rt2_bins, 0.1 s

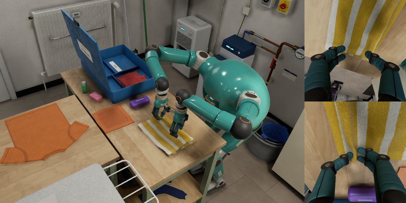R 472 -41 825, 0 0 -100, 98 19 0, 8, tips 0 -13 146, 12 13 147, -12 12 147. L 468 158 890, 0 0 -100, -86 -52 0, 48, tips 0 33 146, 12 -32 147, -12 -32 146. Base. Camera 1048 989 1925, -34 -68 -64, -91 42 4

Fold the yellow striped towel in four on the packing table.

0 129 128 128 128 128 128 255 128 130 128 128 127 128 128 127 128 128 128 128 128 128 128 159 128 128 128 128 128 128 128 128 128 128 128 128
